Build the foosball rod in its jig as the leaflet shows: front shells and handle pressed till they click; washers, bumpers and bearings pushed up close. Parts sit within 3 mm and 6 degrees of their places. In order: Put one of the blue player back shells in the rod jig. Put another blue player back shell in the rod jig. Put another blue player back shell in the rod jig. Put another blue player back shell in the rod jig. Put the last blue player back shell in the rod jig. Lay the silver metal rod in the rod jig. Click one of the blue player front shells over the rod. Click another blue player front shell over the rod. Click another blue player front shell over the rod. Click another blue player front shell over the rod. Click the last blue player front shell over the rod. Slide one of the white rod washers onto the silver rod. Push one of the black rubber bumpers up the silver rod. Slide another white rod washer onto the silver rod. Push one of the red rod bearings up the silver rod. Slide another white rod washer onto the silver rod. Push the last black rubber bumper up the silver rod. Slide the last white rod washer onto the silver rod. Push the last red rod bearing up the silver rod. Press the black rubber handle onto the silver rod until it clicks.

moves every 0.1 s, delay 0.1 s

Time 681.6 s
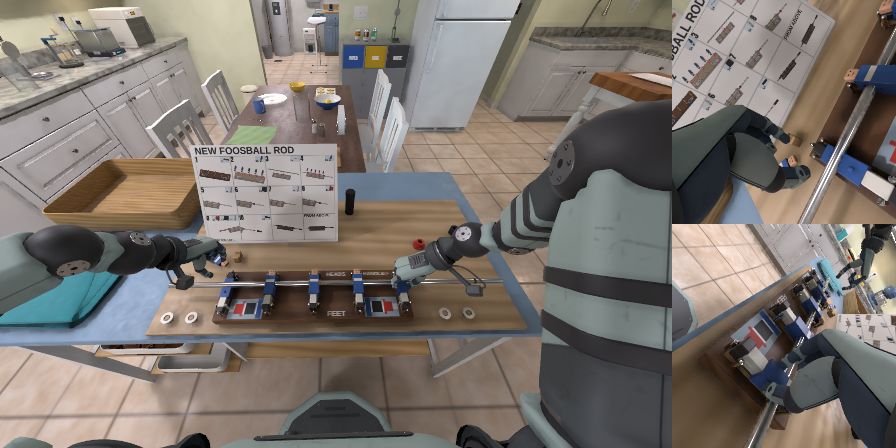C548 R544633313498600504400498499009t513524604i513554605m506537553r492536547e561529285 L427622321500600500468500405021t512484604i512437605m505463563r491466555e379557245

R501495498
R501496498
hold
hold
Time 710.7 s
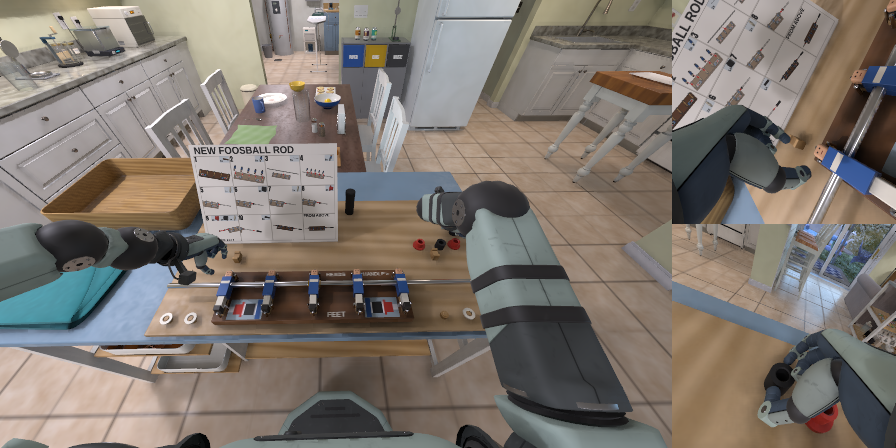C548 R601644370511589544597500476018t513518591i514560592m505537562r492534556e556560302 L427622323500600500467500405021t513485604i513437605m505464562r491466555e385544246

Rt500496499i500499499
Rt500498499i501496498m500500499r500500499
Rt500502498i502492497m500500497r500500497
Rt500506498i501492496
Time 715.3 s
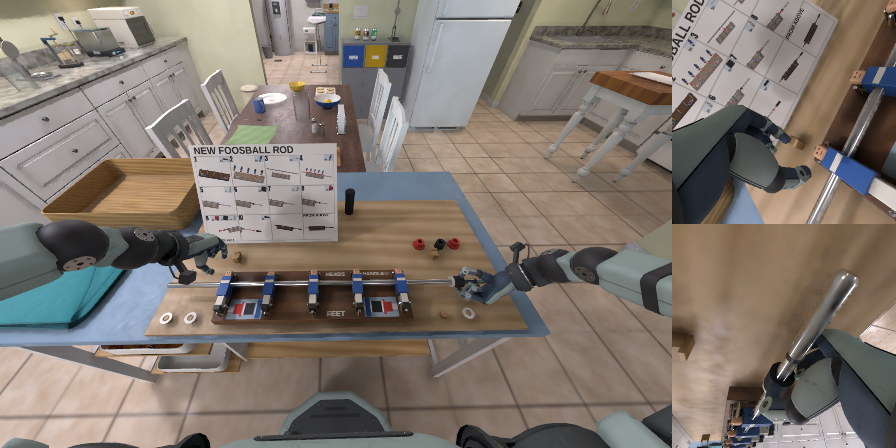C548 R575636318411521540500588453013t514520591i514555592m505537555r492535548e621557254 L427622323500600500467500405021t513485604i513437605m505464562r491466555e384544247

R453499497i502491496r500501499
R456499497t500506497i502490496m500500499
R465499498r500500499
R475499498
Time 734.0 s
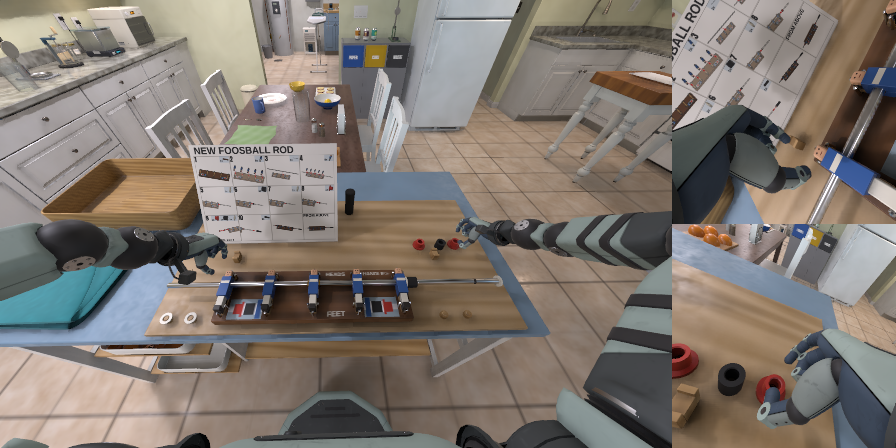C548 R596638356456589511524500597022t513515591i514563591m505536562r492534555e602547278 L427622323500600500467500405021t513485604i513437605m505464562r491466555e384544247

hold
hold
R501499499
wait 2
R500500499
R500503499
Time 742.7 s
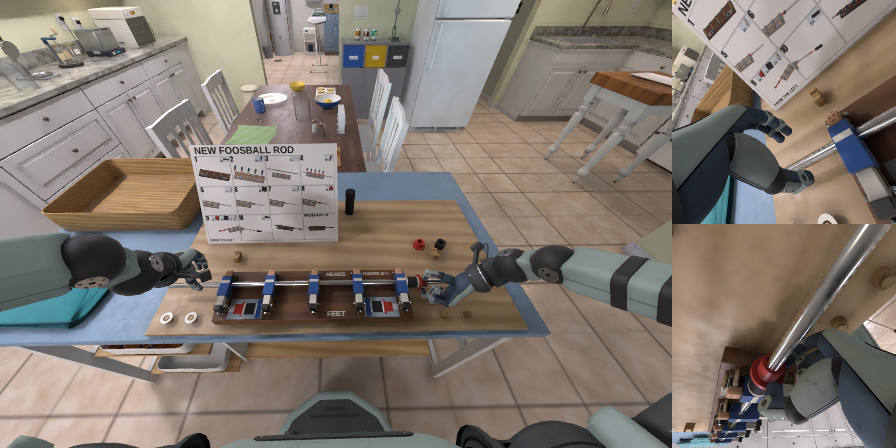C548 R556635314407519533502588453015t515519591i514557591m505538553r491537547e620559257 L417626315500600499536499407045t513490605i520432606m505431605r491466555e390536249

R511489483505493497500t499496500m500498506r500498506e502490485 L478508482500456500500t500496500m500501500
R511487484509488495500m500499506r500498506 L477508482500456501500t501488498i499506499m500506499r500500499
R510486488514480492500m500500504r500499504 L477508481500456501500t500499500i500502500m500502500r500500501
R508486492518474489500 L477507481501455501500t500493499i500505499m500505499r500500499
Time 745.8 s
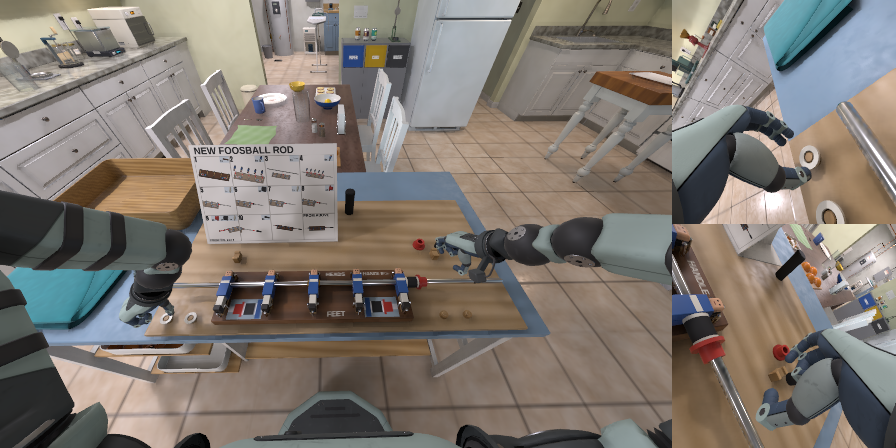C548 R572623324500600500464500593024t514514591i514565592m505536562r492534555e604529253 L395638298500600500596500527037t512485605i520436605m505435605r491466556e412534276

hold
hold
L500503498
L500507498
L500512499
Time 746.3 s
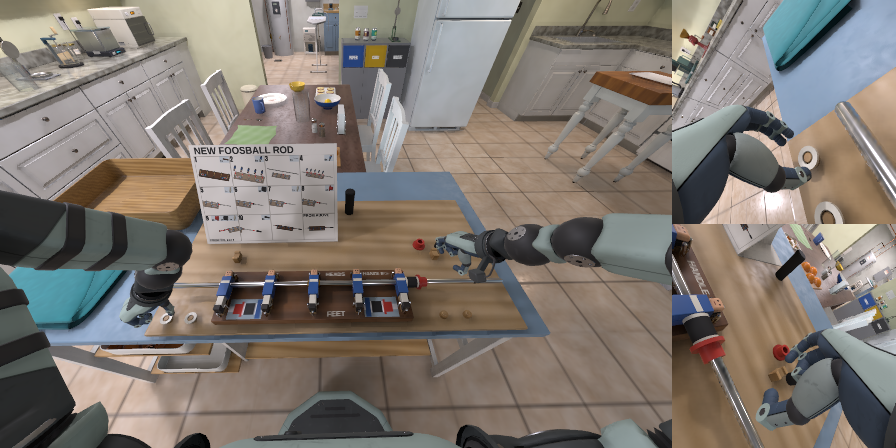C548 R572623324500600500464500593024t514514591i514565592m505536562r492534555e604529253 L395639297500600500596500527037t512485605i520436605m505435605r491466556e411535277

L500515499
L500512498
L500508499t500497500i500502500m500501500
L500504499t500494500i500506500m500505500
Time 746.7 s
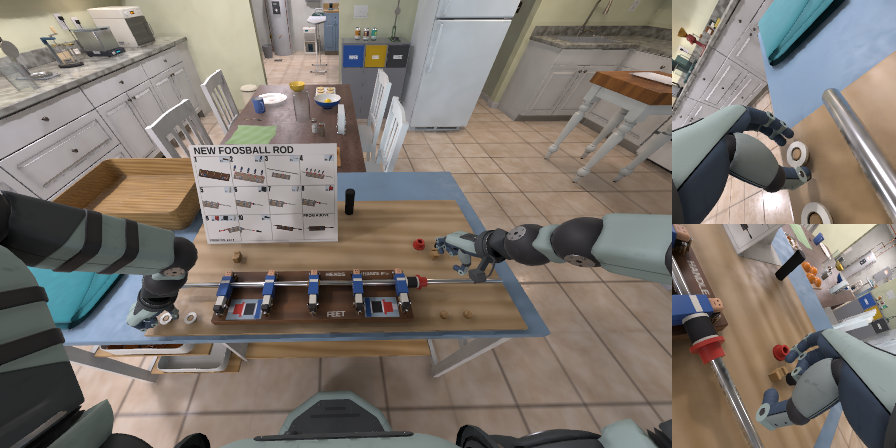C548 R572623324500600500464500593024t514514591i514565592m505536562r492534555e604528253 L395644297500600500596500527037t512485605i520436606m505435605r491466556e412538279

L500502499t500490500i500509500m500508500
Lt500489500i500511500m500511501
Lt500498500i500506500m500510500
Lt501501499i500505500m500505500
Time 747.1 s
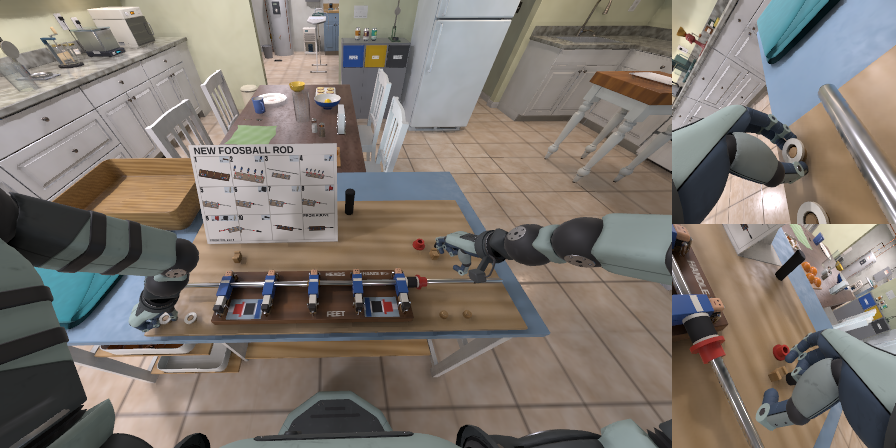C548 R572623324500600500464500593024t514514591i514565592m505536562r492534555e604528253 L396645297501600500596500527021t512479605i520445606m505444606r491466556e411539280

Lt501496498i500502499m500501499
Lt501490498i499503499m500501499r500500499
Lt501486497i499504498m500503498r500500497
R500499499 Lt501486497i499504499
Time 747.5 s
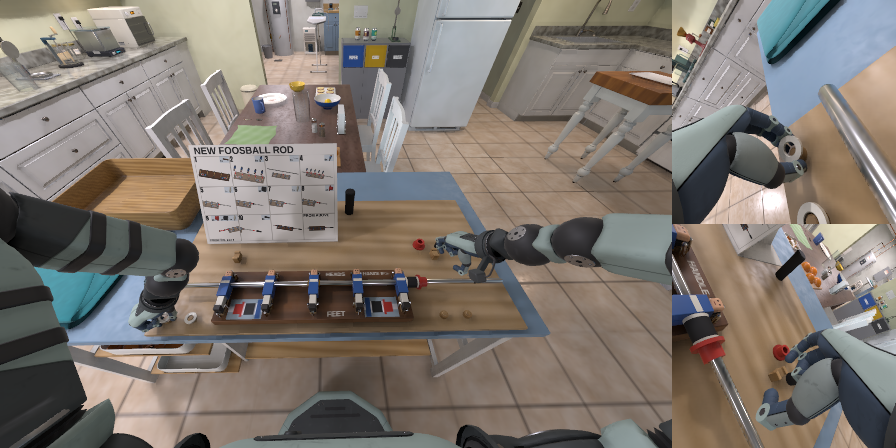C548 R572623324500600500464500593024t514514591i514565592m505536562r492534555e604529253 L396645297501600500596500527014t513476604i520449605m505448604r491466555e411539280

Lt501488497
Lt501492498r500500499
Lt500498499i500501499m499500500r500500501
Lt500501500i500500499m500499500
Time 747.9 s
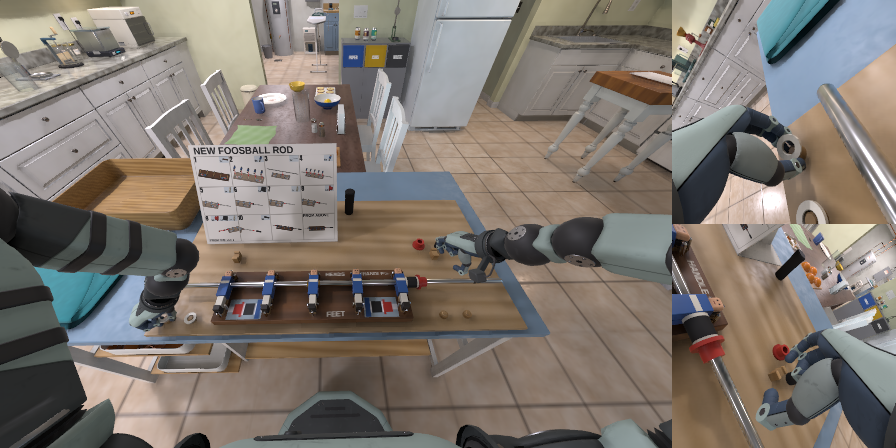C548 R572623324500600500464500593024t514514591i514565592m505536562r492534555e604528253 L396645297501600500596500527013t512475604i520448605m505450604r491466553e411539280

Lt500501500i500499500
Lt500501500i500499500m501498500
Li500498500m500498500
Lt500503499i500497500m500496500
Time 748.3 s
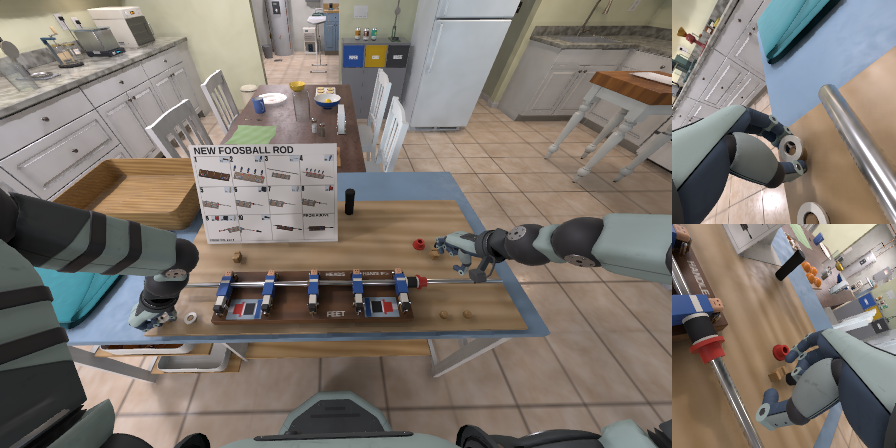C548 R572623324500600500464500593024t514514591i514565592m505536562r492534555e604528253 L395645297500600500596500527017t512478604i520447605m506448604r491466554e411539280

Lt500507500i500492501m500492501
Lt500510500i500490501m500489502r500500501
Lt500507500i500491500m500491501
Lt500503500i500495500r500500501
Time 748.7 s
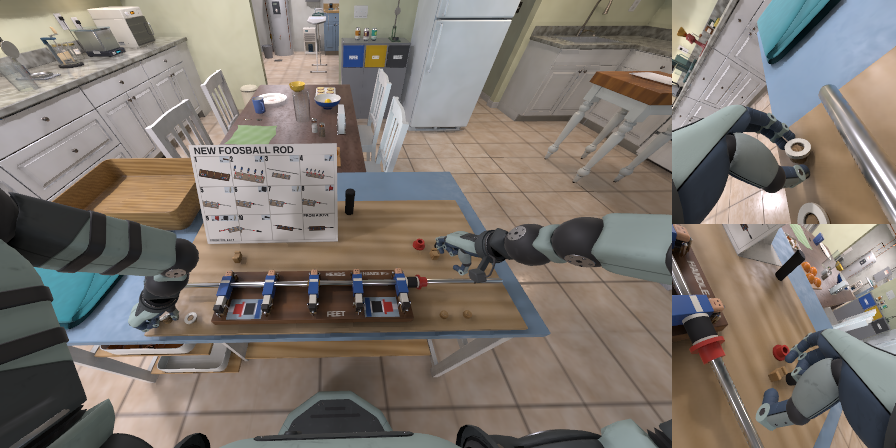C548 R572622324500600500464500593024t514514591i514565592m505536562r492534555e604528253 L395645297500600500596500527033t512485604i520439605m506439605r491466554e412539280

Lr500500501
Lm500499500
L500497499
L500492499
L500487499
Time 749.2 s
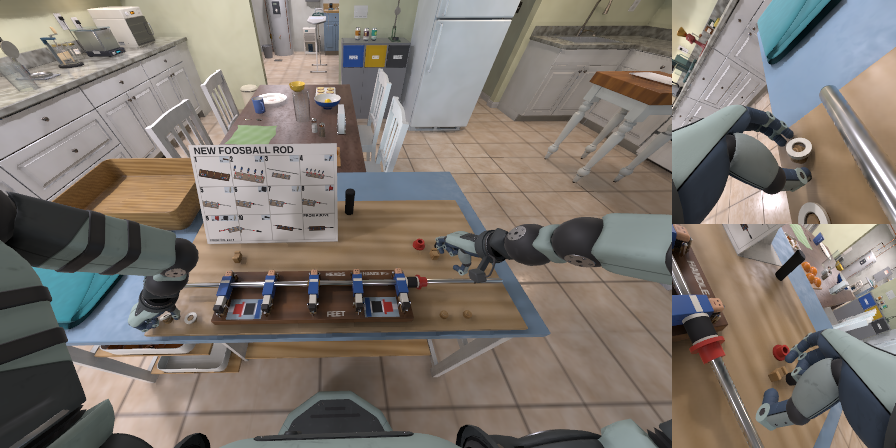C548 R572623324500600500464500593024t514514591i514565592m505536562r492534555e604528253 L395644297500600500596500527038t512486604i520436605m506436605r491466555e412539280

L500484499
L500485499500500501500
L500489499
hold
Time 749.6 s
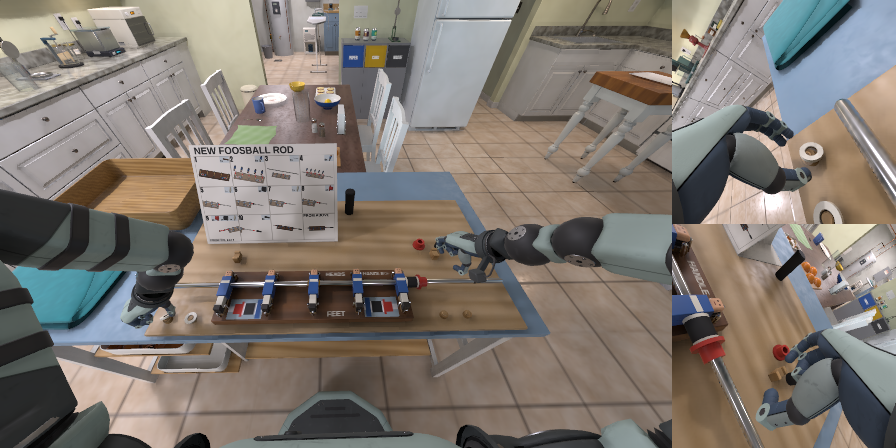C548 R572622324500600500464500593024t514514591i514565592m505536562r492534555e604528253 L396638297500600500596500527038t512486604i520436605m506436605r491466555e412534277

hold
L499500499
hold
hold
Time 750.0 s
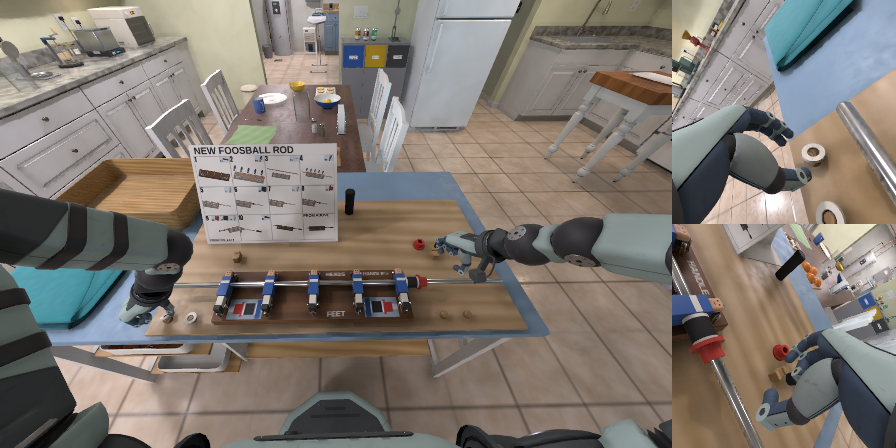C548 R572623324500600500464500593024t514514591i514565592m505536562r492534555e604528253 L395638297500600500596500527038t512486604i520436605m506436605r491466555e412534276

hold
L499500500497499498500
L499500502493497497500
L498501504487496494500
L497502506482495492500
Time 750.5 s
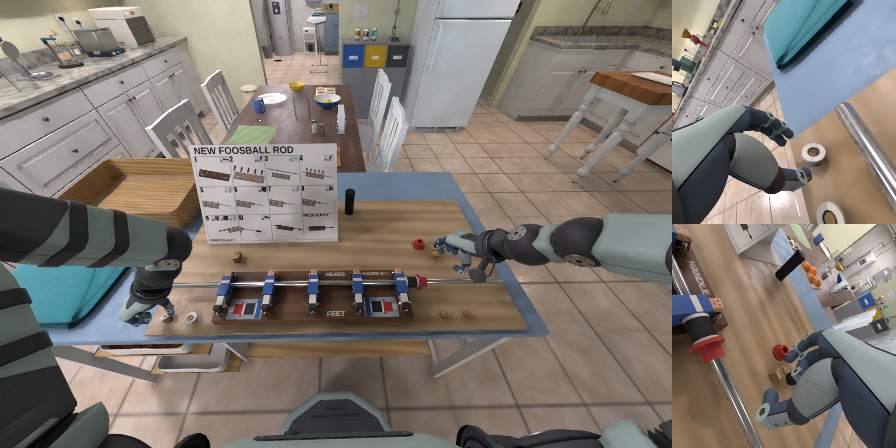C548 R572622324500600500464500593024t514514591i514565592m505536562r492534555e604528253 L395638298502600495596500529038t512486604i520436605m506436605r491466555e413534277

L496503508479494490500
L496504508478493490500
L496504507478493490500e528531534
L496503506480494491500e532535533
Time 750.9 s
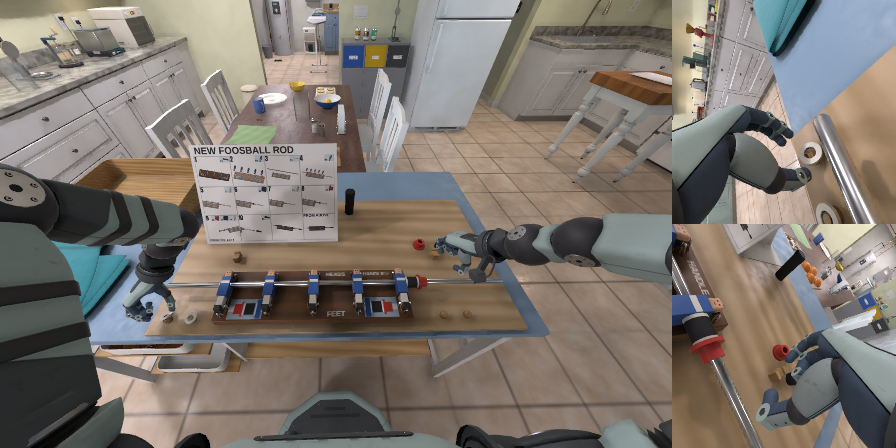C548 R572623324500600500464500593024t514514591i514565592m505536562r492534555e604528253 L394639300519591464592497539038t512486604i520436605m506436605r491466555e421545289

L497502505485496493500
L499501503491498495500
L500500501496499497500
hold
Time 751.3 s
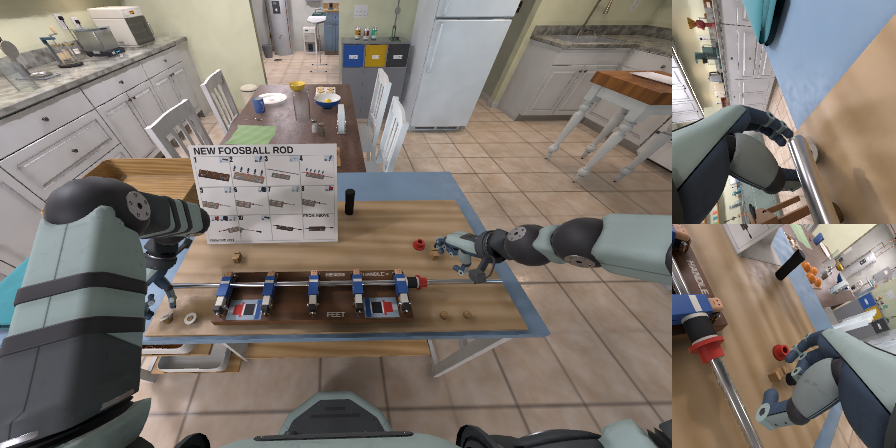C548 R572623324500600500464500593024t514514591i514565592m505536562r492534555e604528252 L393640302529580448590497544038t512486604i520436605m506436605r491466555e429555296

hold
hold
L500502498
L501505496
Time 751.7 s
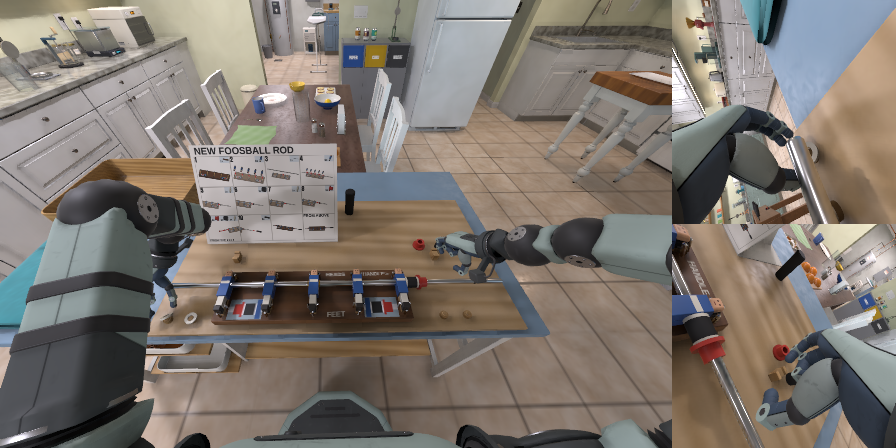C548 R572623324500600500464500593024t514514591i514565592m505536562r492534555e604529253 L394640302529580448589496545038t512486604i520436605m506436605r491466555e429555297

L502508495499500500500
L502509495
L502508496
L501506496
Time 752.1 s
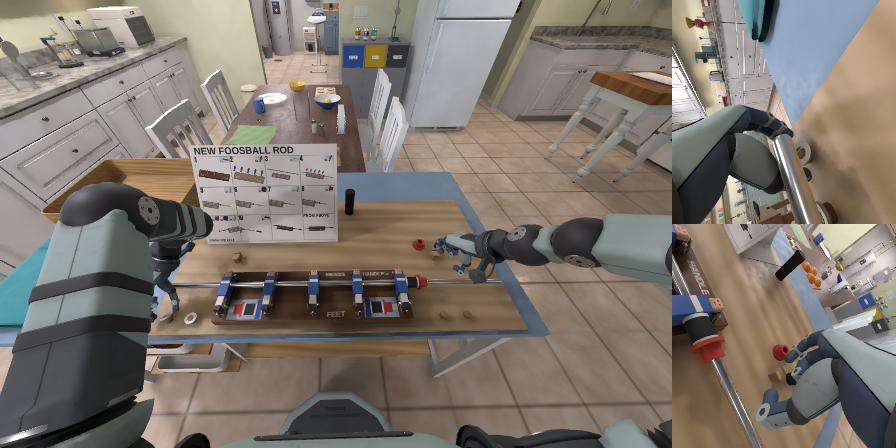C548 R572623324500600500464500593024t514514591i514565592m505536562r492534555e604529252 L394643301529580447589497545038t512486604i520436605m506436605r491466555e428557297

L501503497
hold
Lt501500500
hold
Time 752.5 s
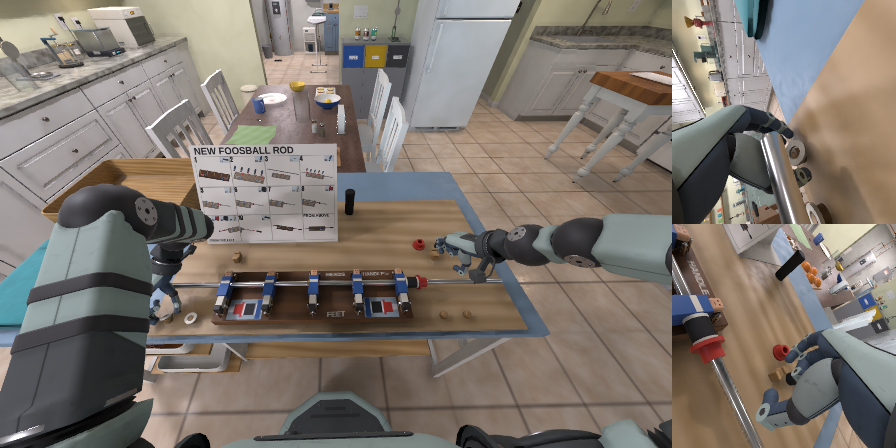C548 R572623324500600500464500593024t514514591i514565592m505536562r492534555e604529253 L395644300529580447589497545038t513486604i520436605m506436605r491466555e427557297

Lt501498500i500502500m500501500
Lt500495500i500505500m500505500
Lt500491500i500509500m500508500
Lt500489500i500511500m500510500
Lt500497500i500504500m500502500
Lt500496499i500503499m500501499r500500499
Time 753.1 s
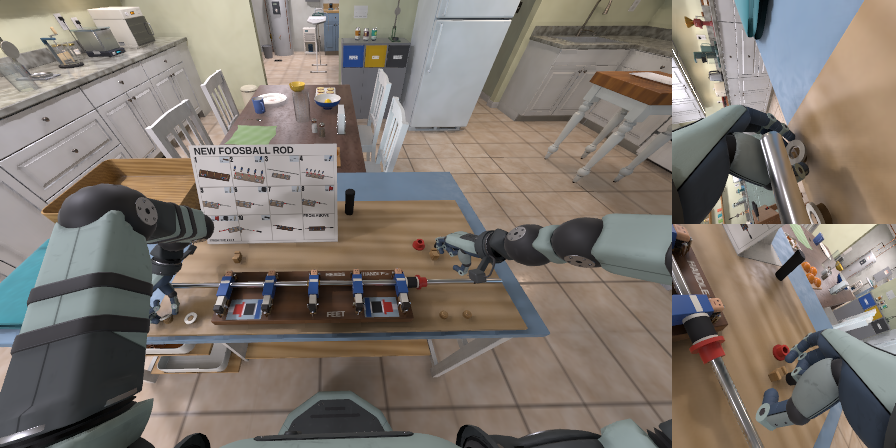C548 R572623324500600500464500593024t514514591i514565592m505536562r492534555e604529253 L395644300529580447589497545024t513479604i520442606m506443605r491466555e427557297

L500501499t501492498i500505498m500502499r500500497
Lt501490497i500506498m500504498
Lt501491498
Lt501491498i499507499m499505499r500500498
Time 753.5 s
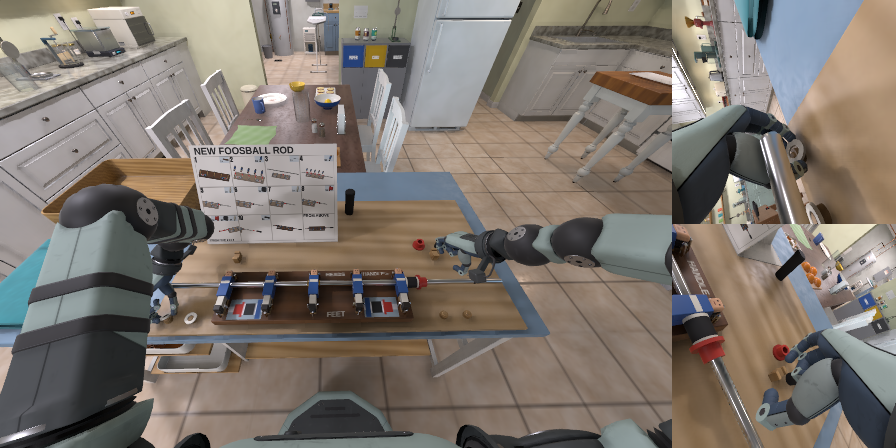C548 R572623324500600500464500593024t514514591i514565592m505536562r492534555e604529253 L395645300529580447589497545022t513478604i520442605m506444605r491466553e427557297

Lr500500498
Lt501491498r500500498
hold
Lt501490498r500499498
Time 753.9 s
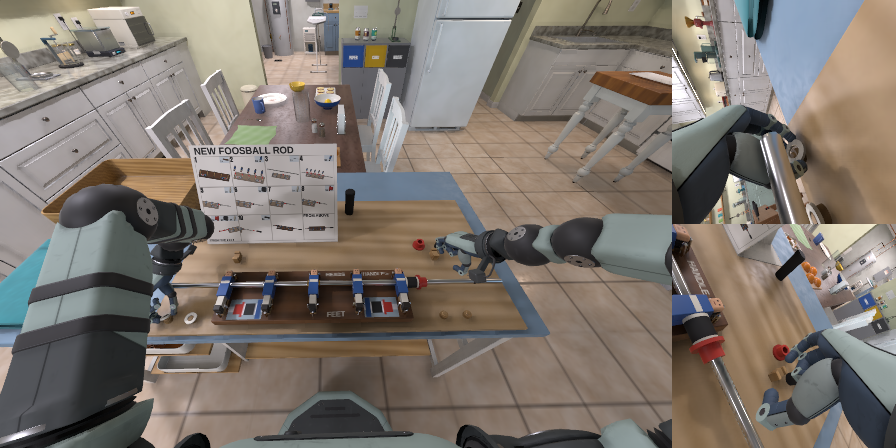C548 R572623324500600500464500593024t514514591i514565592m505536562r492534555e604529253 L395645300529580447589497545021t513478604i520443606m505444605r491466551e427557297

hold
hold
L500497499r500499498
L500492499501500499500
L498487500504500496500t500492498i500506499m501503499
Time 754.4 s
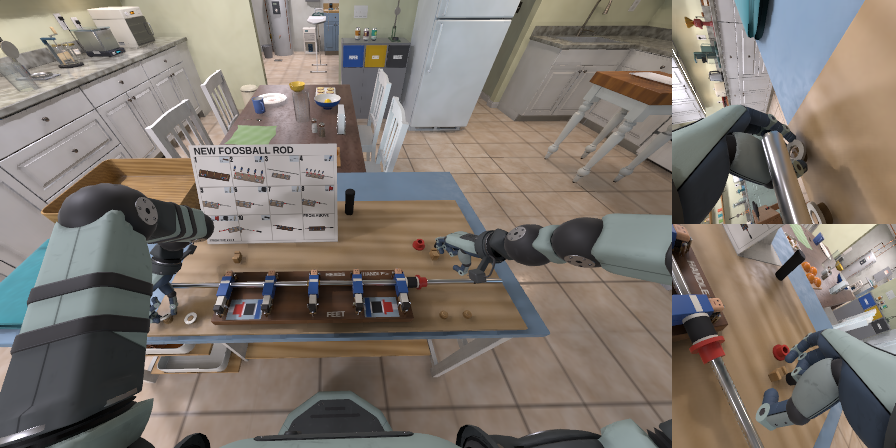C548 R572623324500600500464500593024t514514591i514565592m505536562r492534555e604529252 L395643300529580447589496545021t513478604i520443606m505445605r491465548e427555296

L496485501508500491500t500494498i500505498m501502499r500499499
L492487502515501484500
L490491504522501477500i499504499
L488495507526502472500
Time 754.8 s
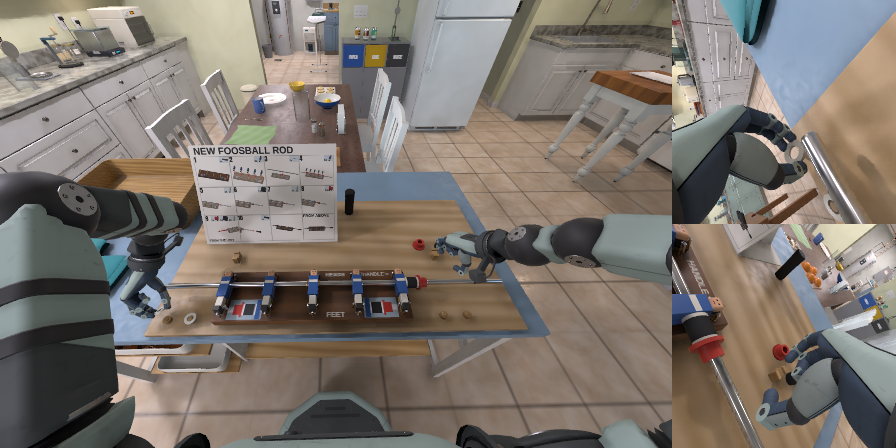C548 R572623324500600500464500593024t514514591i514565592m505536562r492534555e603528252 L393638302543581460587474541022t512478604i520444605m506444605r491464547e419547289

L487498509529502470500t501492498
L487500509530502469500
L488501509530502469500
L489501509529502469500t501492499i499505499m500504499
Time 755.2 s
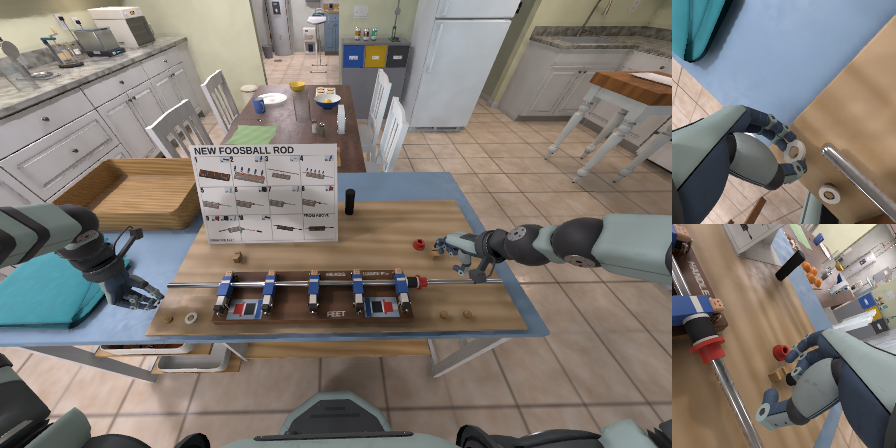C548 R572623324500600500464500593024t514514591i514565592m505536562r492534555e604529253 L388637308579561492561422513021t512478604i520443605m506444605r491464547e390546262

L490501511529502469500t501491498i499506498
L490501511530502469500t502490498
L492501511529502470500
L496501509524501474500
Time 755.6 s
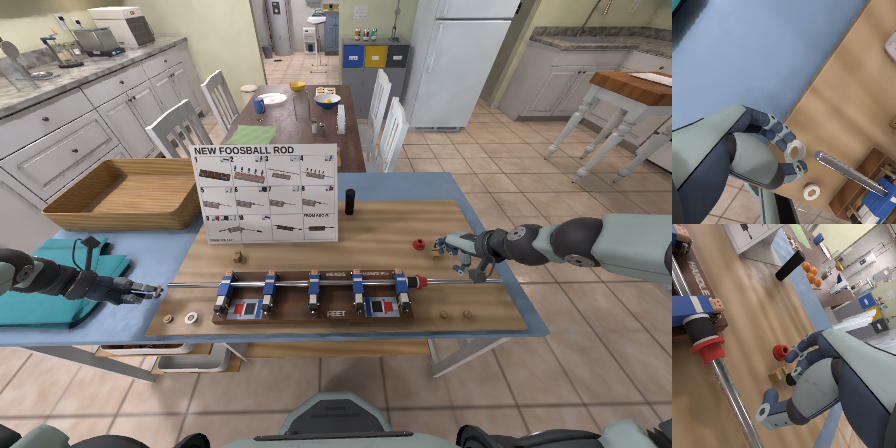C548 R572623324500600500464500593024t514514591i514565592m505536562r492534555e604529253 L385637313597525506526406478021t512478604i520443605m506444605r491464547e380560251

L500501506519500480500
L504500503512500488500
L506499500506500494500
L506498500502500497500t501492498i499505499
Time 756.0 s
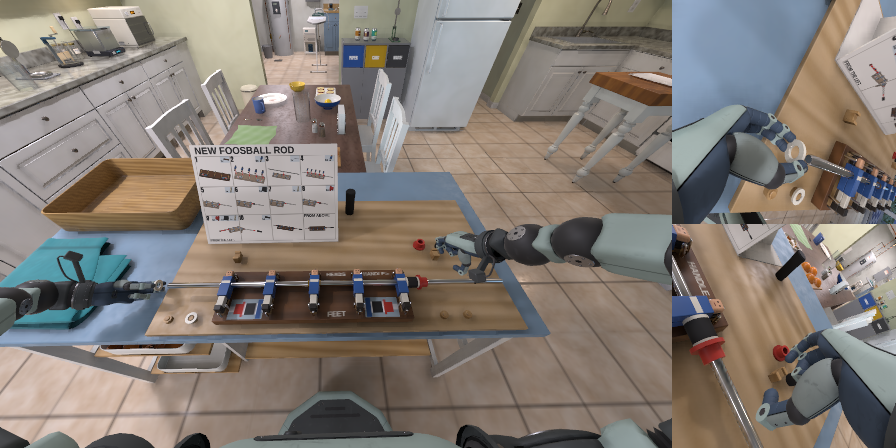C548 R572623324500600500464500593024t514514591i514565592m505536562r492534555e604529253 L385636315600498507502411455021t513478604i520443605m506445605r491464547e376576246

Lt500493498i499504499m500502499
hold
hold
Lt501493499
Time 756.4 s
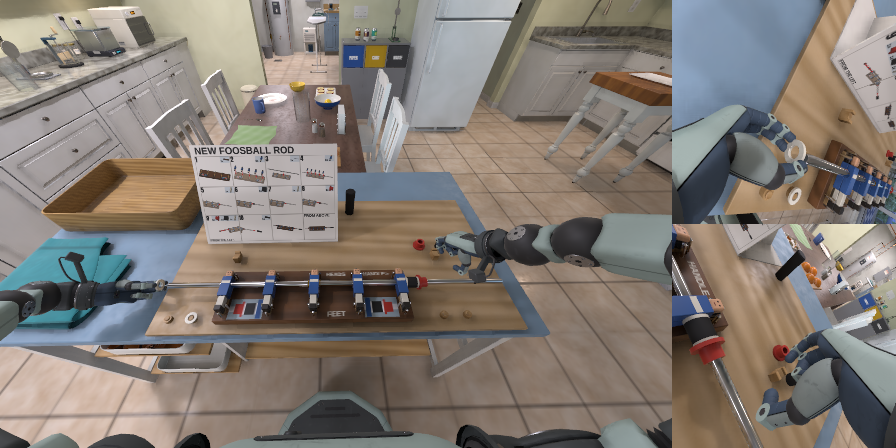C548 R572623324500600500464500593024t514514591i514565592m505536562r492534555e604529253 L386636315600497507501411455022t513478604i520443605m506444605r491464547e376577246

hold
L502498499
hold
hold
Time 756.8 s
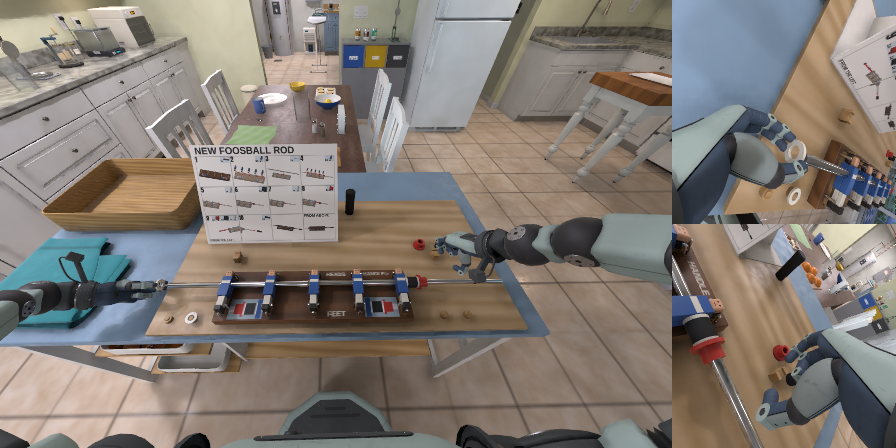C548 R572623324500600500464500593024t514514591i514565592m505536562r492534555e604529253 L386636315600497507501411455022t513478604i520443605m506444604r491464547e376577246

hold
L504499498500500502500
L508499497500500503500
L510498497
L511499497500500502500
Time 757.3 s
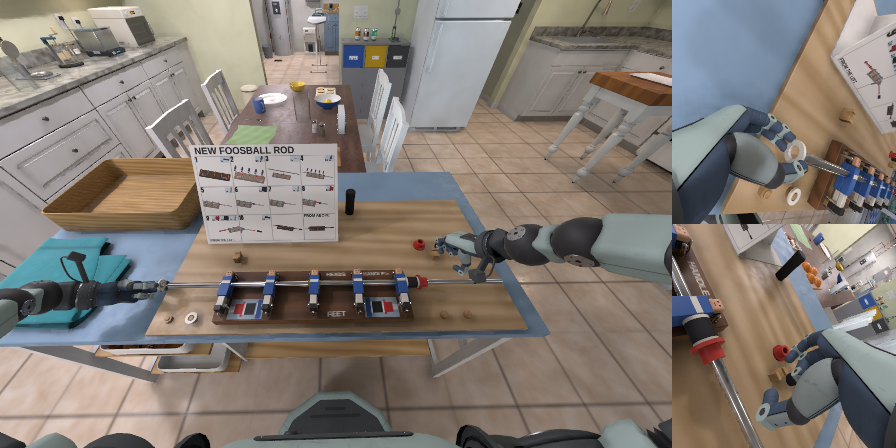C548 R572623324500600500464500593024t514514591i514565592m505536562r492534555e604529253 L387636315600499507503411455022t513478604i520443605m506444604r491464547e376575245

L510499498
L508499499
L505499499
L504499499
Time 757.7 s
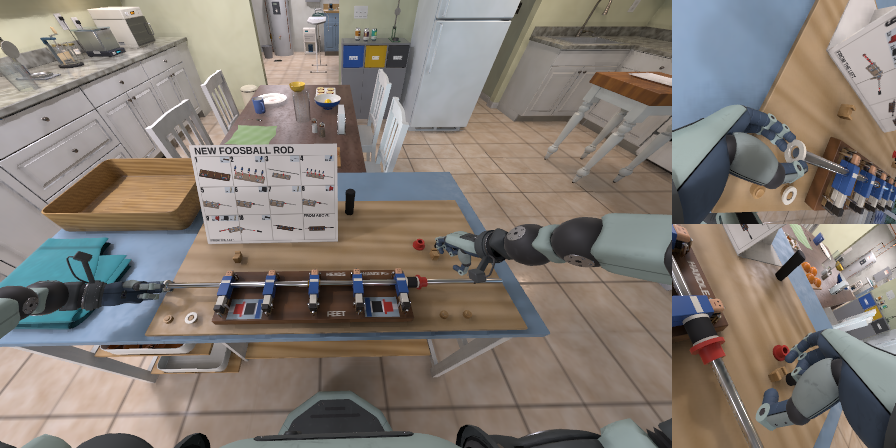C548 R572623324500600500464500593024t514514591i514565592m505536562r492534555e604529253 L391637315600501507504411455022t513478604i520443605m506444604r491464547e375575243

L503500499
hold
L501499499
L501498499
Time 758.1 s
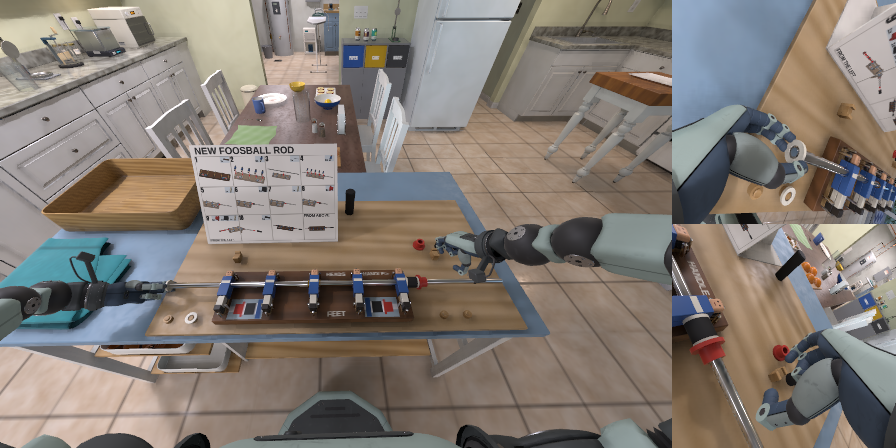C548 R572623324500600500464500593024t514514591i514565592m505536562r492534555e604529253 L392637315600501507504411455022t513478604i520443605m506444604r491464547e375575243

L502497499
L502497498
L502499497
L502500498
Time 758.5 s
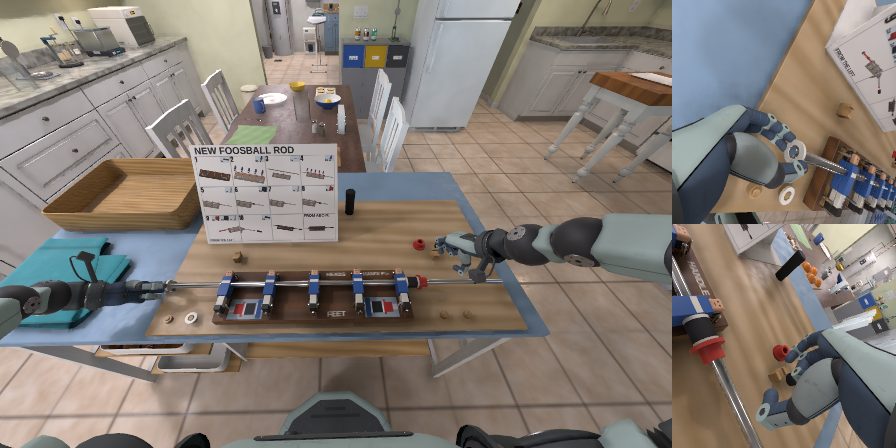C548 R572623324500600500464500593024t514514591i514565592m505536562r492534555e604529253 L392636314600501507504411455022t513478604i520443605m506444604r491464547e375575242

L502499499
L502499500
hold
L502499499
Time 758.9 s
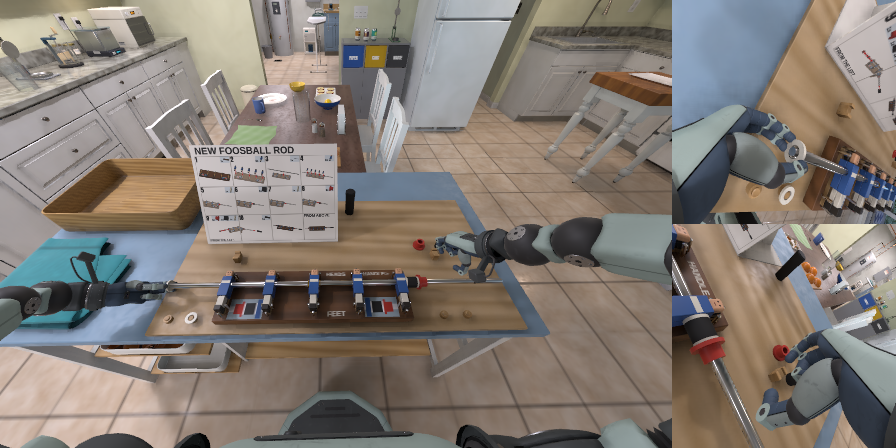C548 R572623324500600500464500593024t514514591i514565592m505536562r492534555e604529253 L393637315600501507504411455022t513478604i520443605m506444604r491464547e375575242

hold
hold
L504499499
L507498499
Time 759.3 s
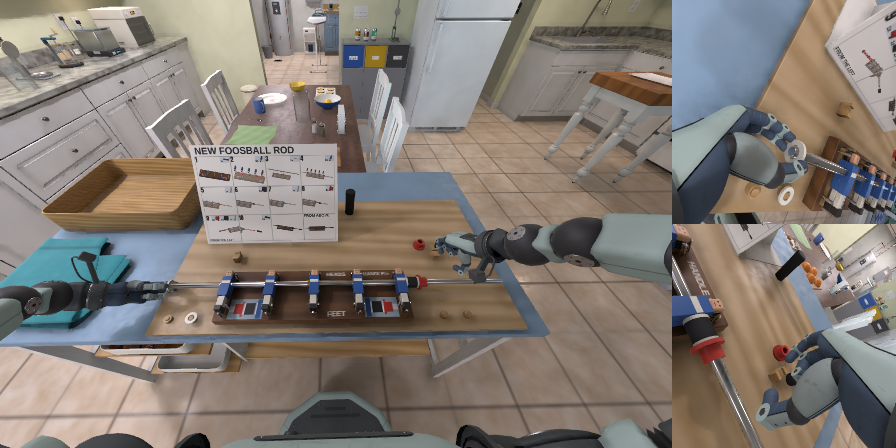C548 R572623324500600500464500593024t514514591i514565592m505536562r492534555e604529253 L393637315600501507504411455022t513478604i520443605m506444604r491464547e375575242

L508498499
L506499499t500495499i500503500
L504499498t500498500i500501500m500501500
L501499498t500501500i500499500m500499500
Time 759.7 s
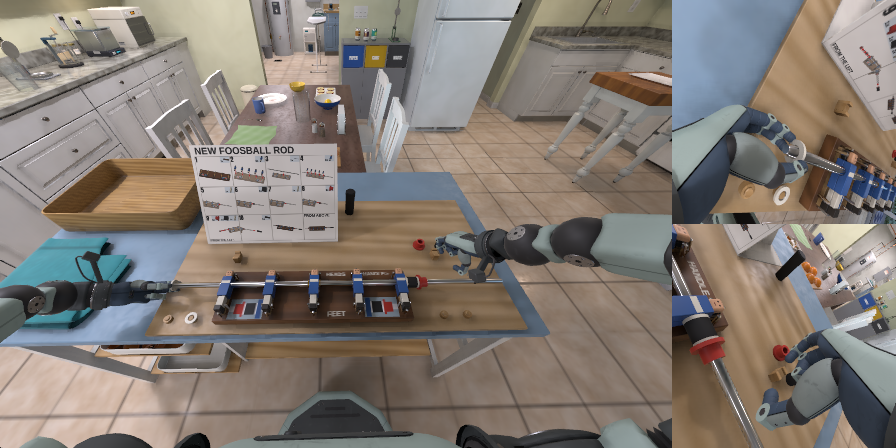C548 R572623324500600500464500593024t514514591i514565592m505536562r492534555e604529253 L395637315600501507504411455022t513478604i520443605m506444604r491464547e375575241

hold
L499499499t500501500i500499500m500499500
L496498499t500501500i500499500m500499500
L493498499t500503500i500497500m500497500
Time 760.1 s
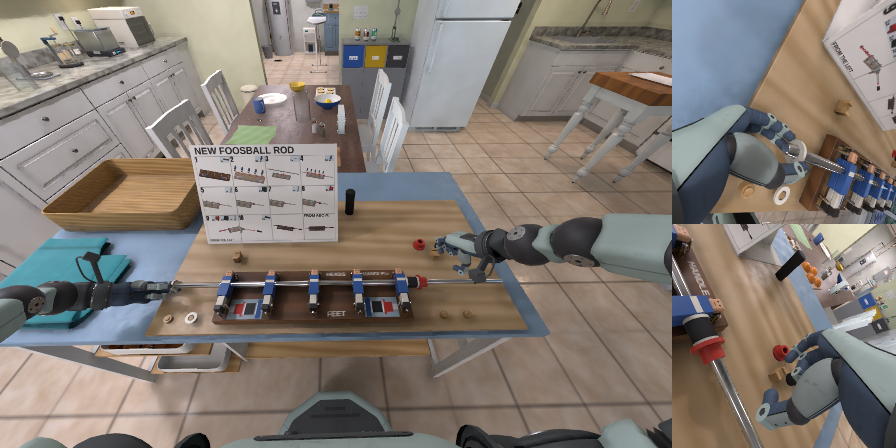C548 R572623324500600500464500593024t514514591i514565592m505536562r492534555e604529253 L395637315600501507504411455025t513480605i520441605m506443605r491464547e375575241

L488496499t500506500i500494500m500494500r500501502
L483494498m500494500r500501504
L481490498i500497500r500501504
L482487498m500497501r500501505
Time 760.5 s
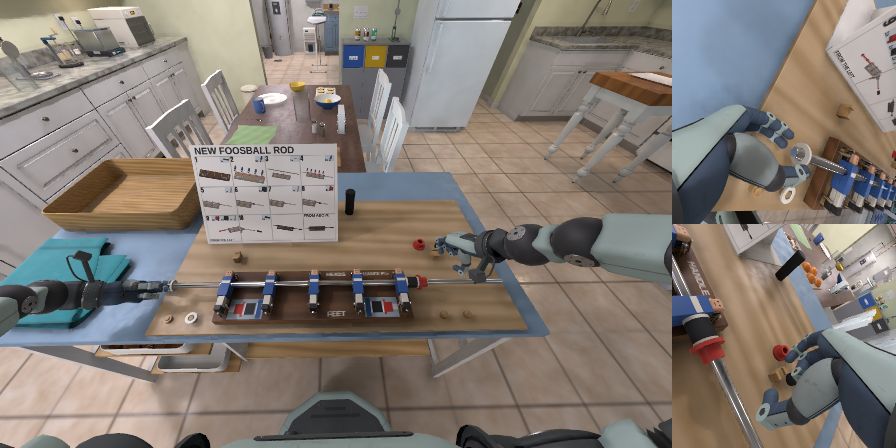C548 R572623324500600500464500593024t514514591i514565592m505536562r492534555e604529253 L390635315600501507504411455034t513484605i520436605m506438605r491465549e375574243

L489483499r500501504
L497481499r500501504
L505482499
L508486498
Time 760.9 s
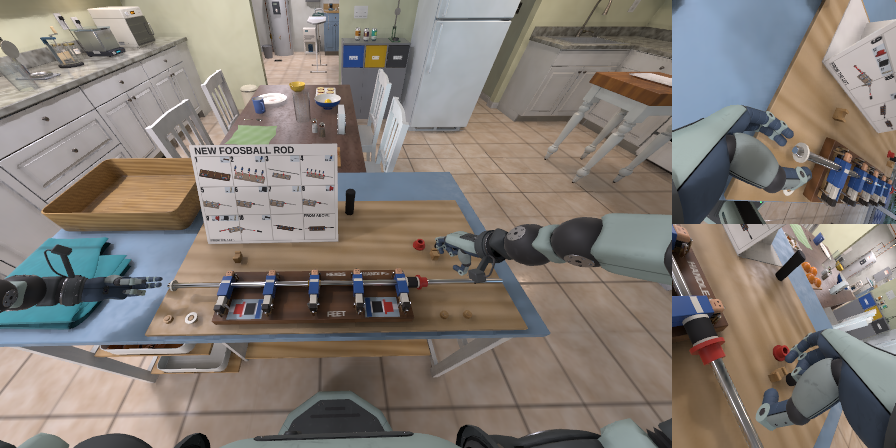C548 R572623324500600500464500593024t514514591i514565592m505536562r492534555e604529253 L385628315600501508504411455038t513486605i520436605m506435606r491466554e376571243

L506492498
hold
L501499499
L501499499
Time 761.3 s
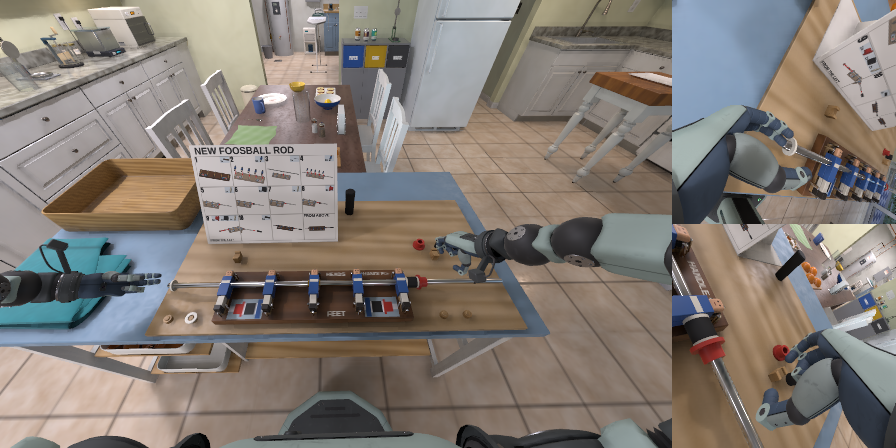C548 R572623324500600500464500593024t514514591i514565592m505536562r492534555e604529253 L387626315600501507504411455038t513486605i520436605m506435606r491466555e376570242

hold
Lt500503501i499496501m499504498
Lt500510501i498488501m499517489
Lt500518500i496482500m499524476
Lt500521498i494482498m500523464
Li495486497m501512469
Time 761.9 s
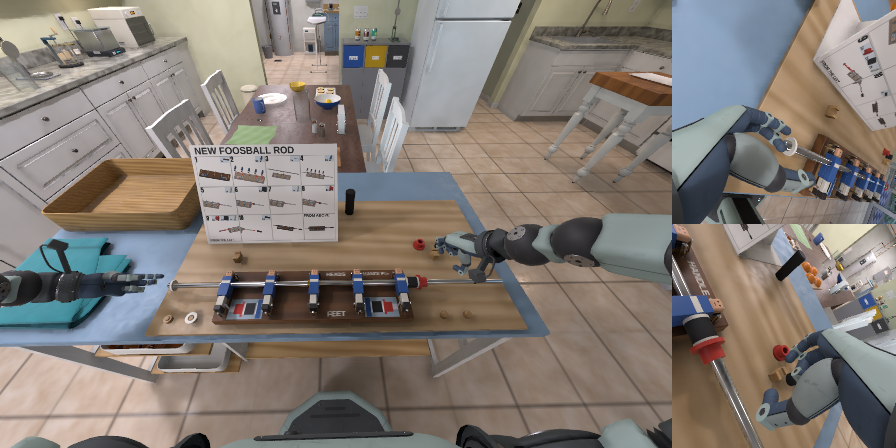C548 R572623324500600500464500593024t514514591i514565592m505536562r492534555e604529253 L387626315600501507504411455044t513494606i518425607m504451595r491466555e376570242

Lt500509498m501505483
Lm500502494
Lm500501496
Lm500500497
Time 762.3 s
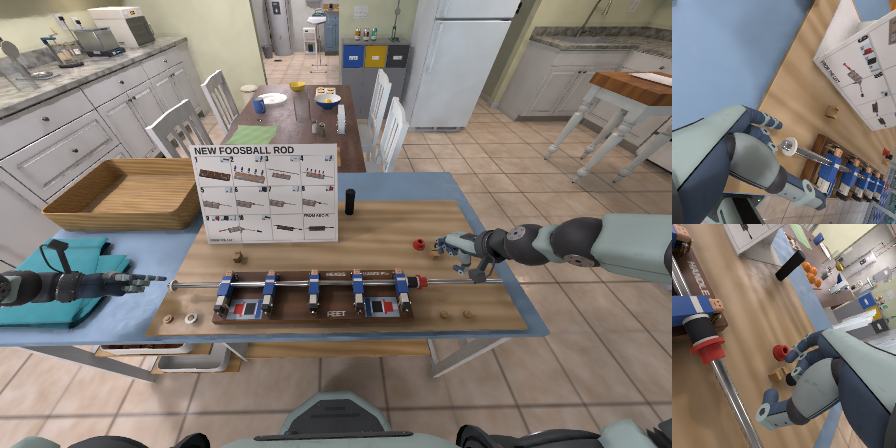C548 R572623324500600500464500593024t514514591i514565592m505536562r492534555e604529253 L387626315600501507504411455059t512510603i513411604m505464565r491466555e376570242

hold
Lt500496501i499504501
L506498500501500502500t500492501i499510499
L514496503503501505500t500490497i500513495
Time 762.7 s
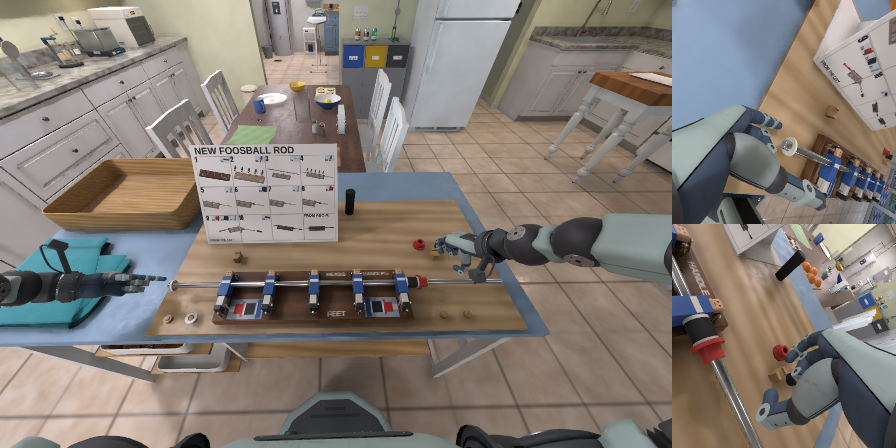C548 R572623324500600500464500593024t514514591i514565592m505536562r492534555e604529253 L388626315600502507505411455054t513507604i512415604m505464563r491466555e376570242

L528493507505501510500t500488491i500512490
L542490511507501514500t500489487i500510488
L554489514509502519500t500490489i500509492e498517486
L561490516510503522500t500493494i500504496e497515494
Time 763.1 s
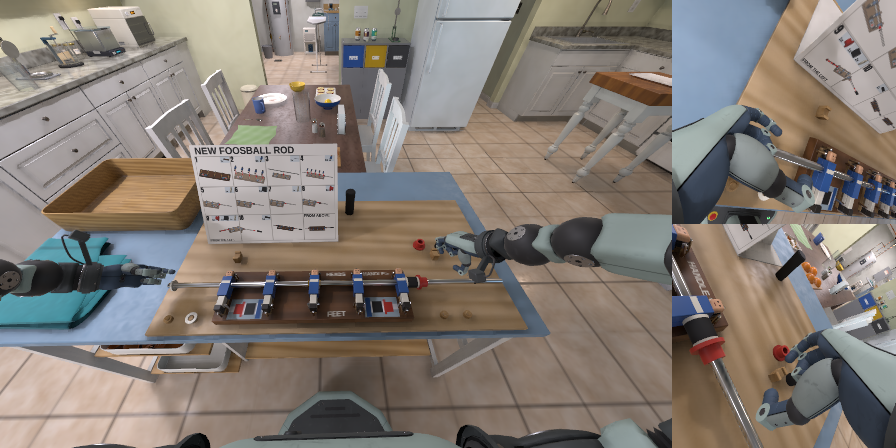C548 R572623324500600500464500593024t514514591i514565592m505536562r492534555e604529253 L400624319599516507517416448034t513494595i513430594m505464562r491466555e375570238

L563491517511503525500t500496497i501503499e502496507
L565493518511503525500t500497499i500503500e506473521
L567494519511503524500i500501499e513454535
L568496518511502523500t500496499i500503499m500500499r500500499e526439548
